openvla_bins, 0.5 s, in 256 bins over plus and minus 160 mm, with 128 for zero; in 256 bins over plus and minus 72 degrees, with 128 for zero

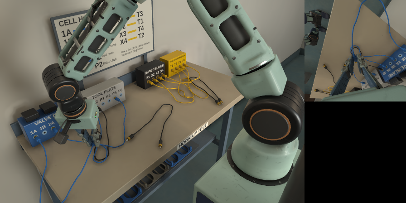R -191 125 742, 5 59 80, -100 1 5, 13. Base. Camera 620, -4 -83 -55

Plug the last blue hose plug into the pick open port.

133 48 204 126 90 103 0 128 128 128
